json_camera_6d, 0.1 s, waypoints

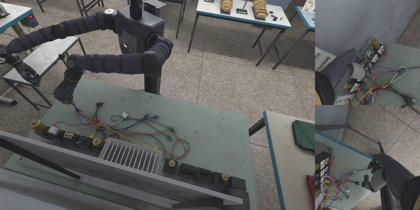R -718 -129 905, 82 56 8, -36 40 84, 10, tips 18 29 107, 18 65 108, 6 43 74, -10 41 66, -22 40 59. L -440 -23 745, -12 51 85, 67 -59 45, 0, tips 16 -39 123, 17 -54 124, 7 -45 63, -10 -43 56, -22 -42 51. Base. Camera 862, 5 -57 -82
{"right": {"position": [-0.718, -0.129, 0.905], "rotation": [-0.439, 0.723, -0.533, -0.356, 0.405, 0.842], "gripper": 0.010, "thumb": [0.018, 0.029, 0.107], "index": [0.018, 0.065, 0.108], "middle": [0.006, 0.043, 0.074], "ring": [-0.010, 0.041, 0.066], "little": [-0.022, 0.040, 0.059]}, "left": {"position": [-0.440, -0.023, 0.745], "rotation": [-0.728, -0.628, 0.275, 0.675, -0.586, 0.449], "gripper": 0.000, "thumb": [0.016, -0.039, 0.123], "index": [0.017, -0.054, 0.124], "middle": [0.007, -0.045, 0.063], "ring": [-0.010, -0.043, 0.056], "little": [-0.022, -0.042, 0.051]}, "base": [0.000, 0.000, 0.000]}

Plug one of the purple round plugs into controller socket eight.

{"right": {"position": [-0.717, -0.129, 0.906], "rotation": [-0.442, 0.721, -0.534, -0.359, 0.403, 0.842], "gripper": 0.011, "thumb": [0.017, 0.028, 0.106], "index": [0.018, 0.066, 0.108], "middle": [0.006, 0.044, 0.074], "ring": [-0.010, 0.041, 0.066], "little": [-0.022, 0.040, 0.059]}, "left": {"position": [-0.437, -0.033, 0.727], "rotation": [-0.760, -0.598, 0.254, 0.638, -0.615, 0.463], "gripper": 0.000, "thumb": [0.017, -0.062, 0.113], "index": [0.020, -0.033, 0.114], "middle": [0.007, -0.045, 0.063], "ring": [-0.010, -0.043, 0.056], "little": [-0.021, -0.042, 0.051]}, "base": [0.000, 0.000, 0.000]}
